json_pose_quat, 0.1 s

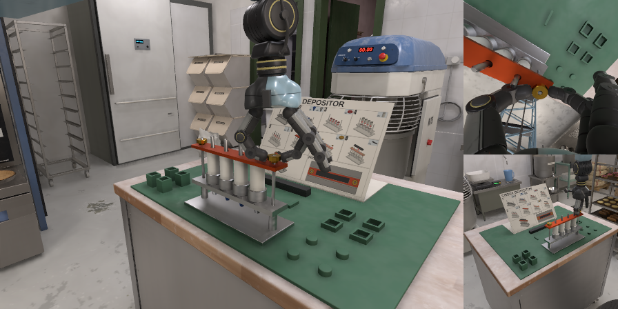R 523 12 1088, 2 -5 -100, 28 -96 6, 27, tips 0 -28 158, 30 105 172, 0 23 161, -30 104 172. Camera -15 -260 1277, 78 56 -28, 58 -82 -2
{"arm": {"position": [0.523, 0.012, 1.088], "rotation": [0.028, 0.989, 0.144, 0.004], "gripper": 0.027, "thumb": [0.000, -0.028, 0.158], "index": [0.030, 0.105, 0.172], "middle": [0.000, 0.023, 0.161], "ring": [-0.030, 0.104, 0.172]}}

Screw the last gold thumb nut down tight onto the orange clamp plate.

{"arm": {"position": [0.524, 0.013, 1.088], "rotation": [0.026, 0.957, 0.287, 0.008], "gripper": 0.029, "thumb": [0.000, -0.030, 0.158], "index": [0.030, 0.106, 0.171], "middle": [0.000, 0.024, 0.160]}}
